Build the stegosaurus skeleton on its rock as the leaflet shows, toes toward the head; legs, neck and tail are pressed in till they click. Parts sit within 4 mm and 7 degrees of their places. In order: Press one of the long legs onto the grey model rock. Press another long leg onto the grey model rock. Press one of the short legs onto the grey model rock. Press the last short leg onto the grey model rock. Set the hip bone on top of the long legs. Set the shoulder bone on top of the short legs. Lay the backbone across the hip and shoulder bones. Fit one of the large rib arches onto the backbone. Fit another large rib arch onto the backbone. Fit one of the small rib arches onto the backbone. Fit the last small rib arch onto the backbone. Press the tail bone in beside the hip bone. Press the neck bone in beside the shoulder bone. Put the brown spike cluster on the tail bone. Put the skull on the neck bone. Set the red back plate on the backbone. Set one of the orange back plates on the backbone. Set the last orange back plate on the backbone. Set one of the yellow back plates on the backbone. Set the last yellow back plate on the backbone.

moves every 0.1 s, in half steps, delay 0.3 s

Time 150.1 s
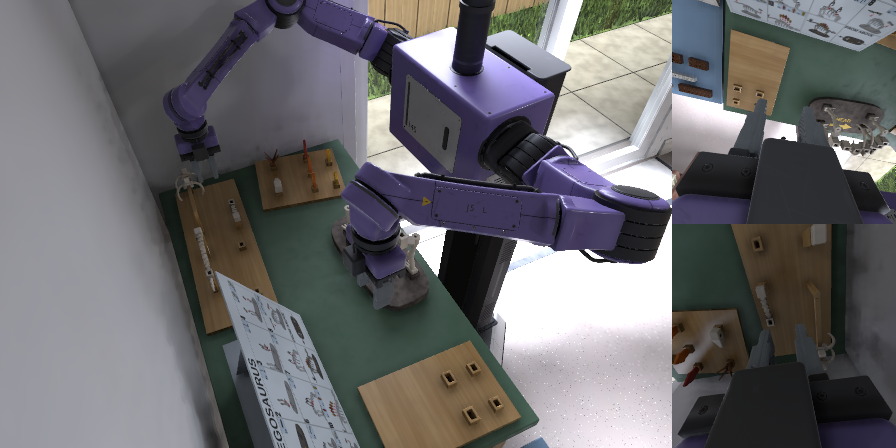C547 R408711495501600500406501466028e464628550 L507668372500600502455498589041e591625366

R425518563
R436522555
R449526545501500501500
R467532529
R480536517
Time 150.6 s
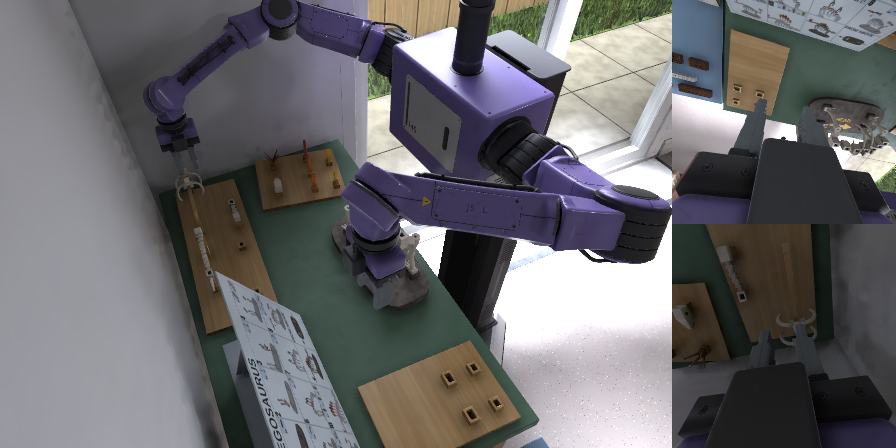C547 R394714507501600500406501466028e461634550 L507669372500600502455498589041e591625366

R490536507
R497534503
R499526501
R500518503
hold
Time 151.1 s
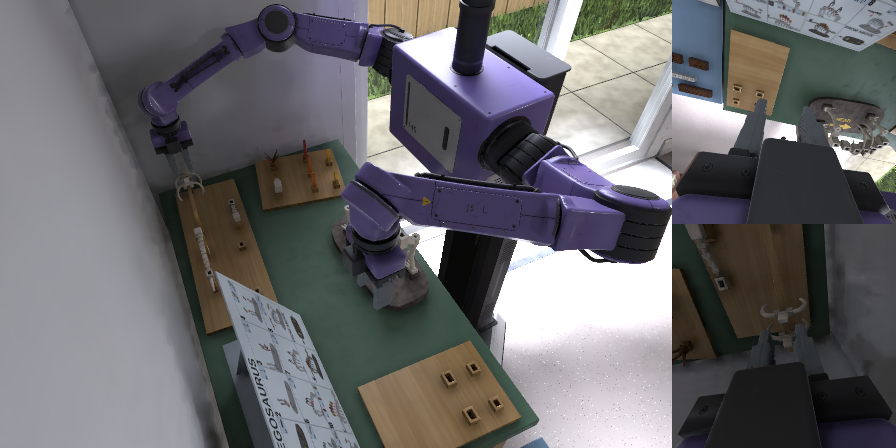C547 R388721512500600501406501466028e459641548 L507669372500600502455498589041e591625366

R500504500
hold
hold
R500500500
hold
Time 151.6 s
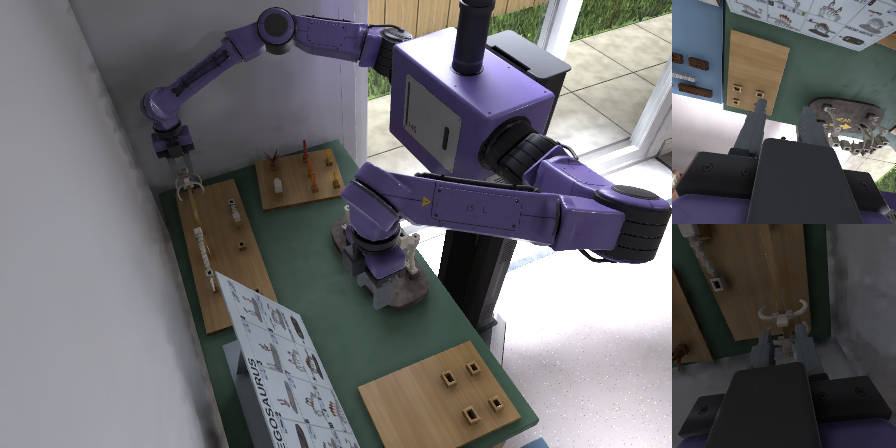C547 R388724513500600501406500466028e459643547 L508669372500600502455498589041e591625366

hold
R501504501
R501508501
R500514503
R499518501
R499520501
R500520500
R501516499
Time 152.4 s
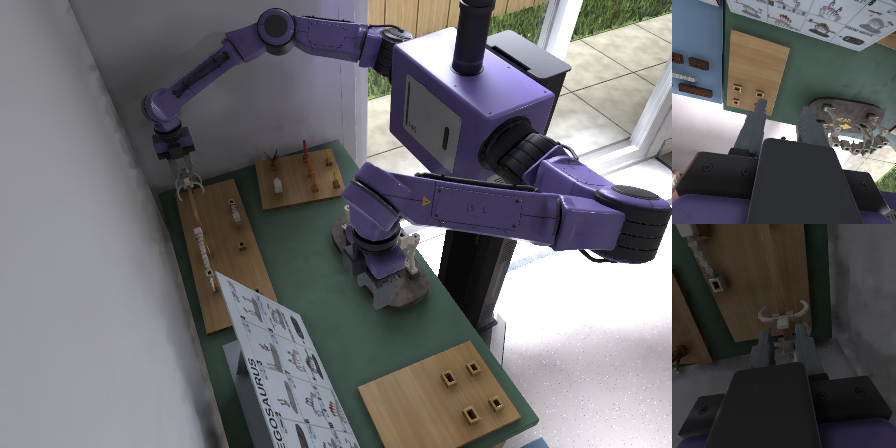C547 R388726513500600501406500466028e459643547 L508669372500600502455498589041e591625366

R501510499
hold
R500502500
hold
hold
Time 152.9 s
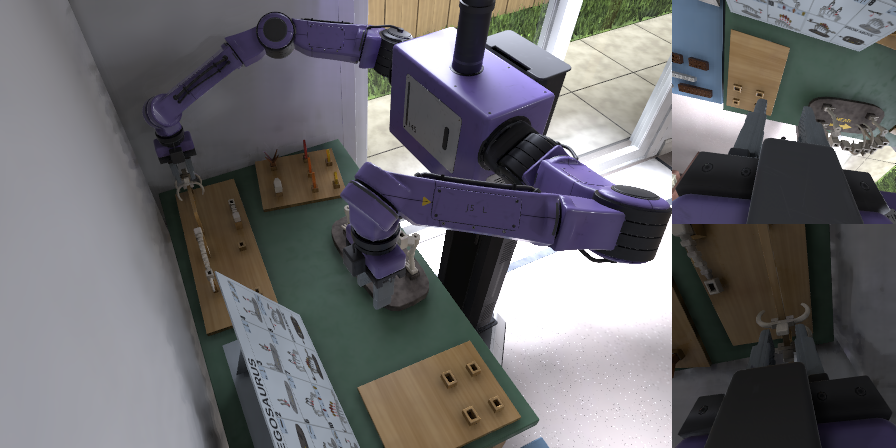C547 R388729513500600501406500466028e458645547 L507669372500600502455498589041e591625366

R500500500500500500472
hold
hold
hold
hold
hold
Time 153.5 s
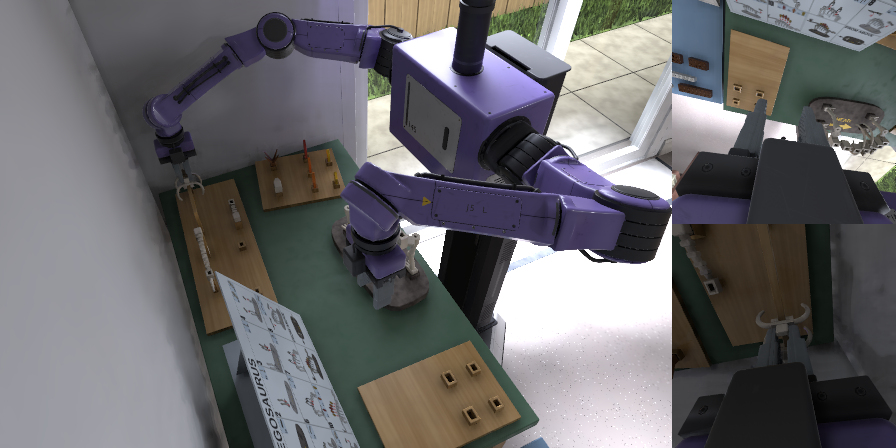C547 R388729513500600501406500466013e458645547 L507669372500600502455498589041e591625366

R500498500
R500494500
R500488500e500500508
R501482501
R501474501
R501466501
R500452500
R500442500
R500430500
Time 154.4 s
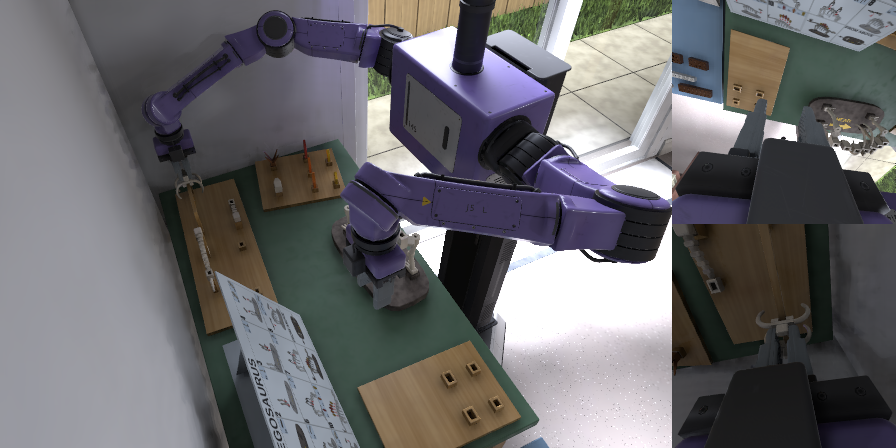C547 R388726513500600501406500466013e459644548 L507669372500600502455498589041e591625366

R503426497
R511428492
R523436480500498500500
R540450466
R555462454500496500500
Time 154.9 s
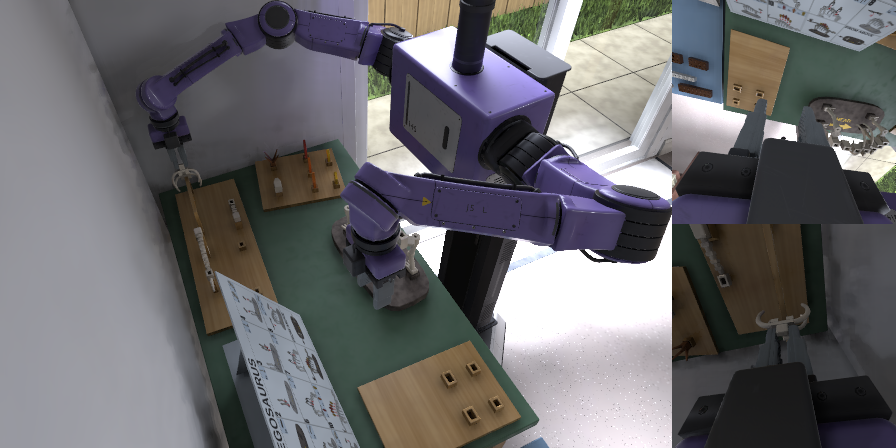C547 R388715513500600501406500466013e460639549 L507669372500600502455498589041e591625366

R568472444500496497500
R575478437500494497500e515466510
R578482434
R580484433499494499500
R578484434
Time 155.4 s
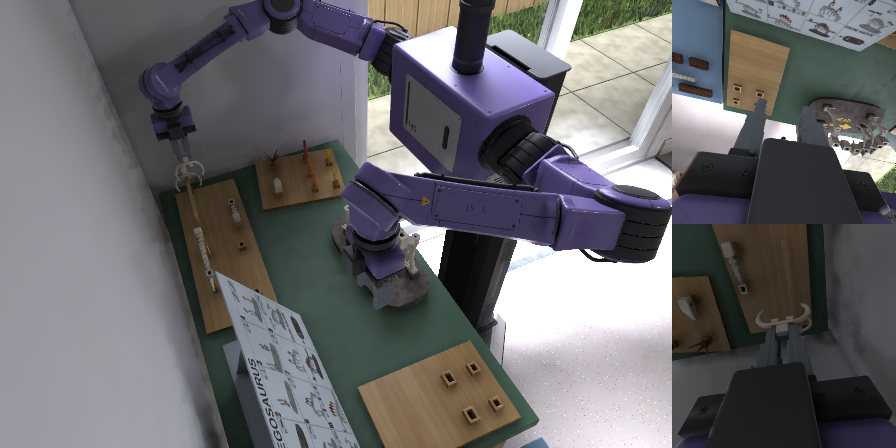C547 R397704505500600501407500464013e464629552 L508669372500600502455498589041e591625366

R580484433500494500500
R580482433500494500500
R578482431500494500500
R578482434e513476479
R578484434500496497500
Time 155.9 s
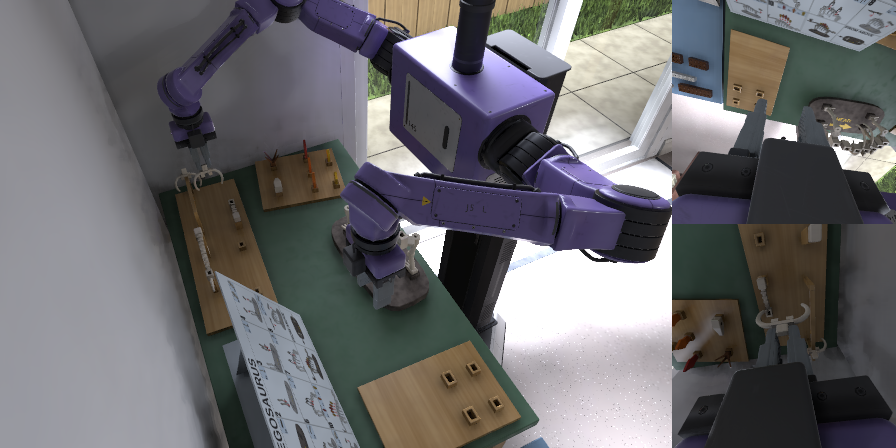C547 R413701491500600501408500461013e467622550 L507669372500600502455498589041e591625366

R578484434499494499500
R580482435
R580482435500494500500
R580482435500494500500
R581484440
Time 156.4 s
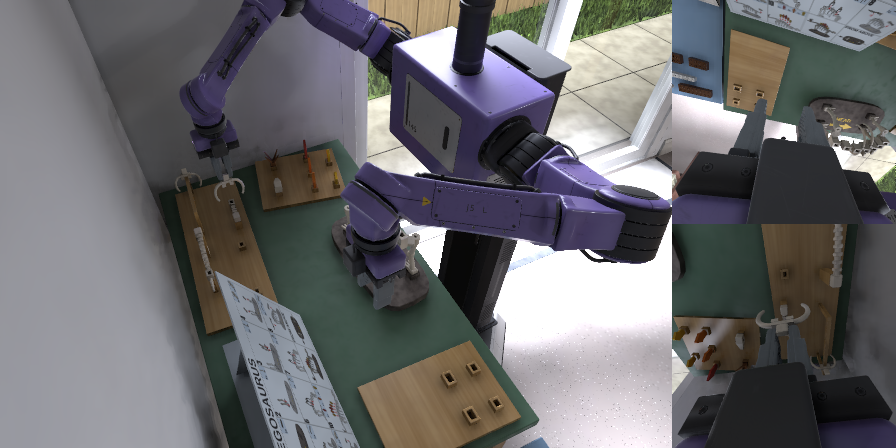C547 R427698479500600501409500458013e469618547 L507669372500600502455498589041e591625366

R582486450499496499500e516478473
R587486462
R591486478
R598486494500498500500
R600486505
